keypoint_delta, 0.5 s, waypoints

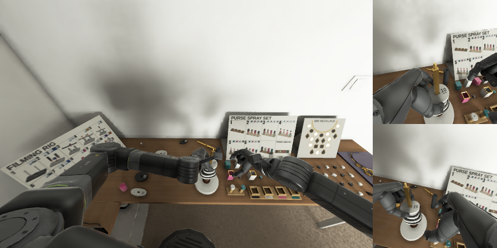R 204 494 284, -46 89 7, 14 0 99, 43, tips 15 7 125, 15 86 125, 7 44 74, -10 40 66, -22 39 59. L 110 532 320, 53 85 6, 11 0 -99, 31, tips 16 -15 124, 15 -76 125, 6 -45 63, -10 -42 56, -22 -41 51. Base. Head 15 42. Camera 1495, 0 66 75, 100 0 0

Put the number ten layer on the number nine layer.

R500500500t501500500i500500500m500500500r500500500l500500500 L500502500500500494499500505t499503500i500496500m500500500r500501500l500500500 B500500500 E501500
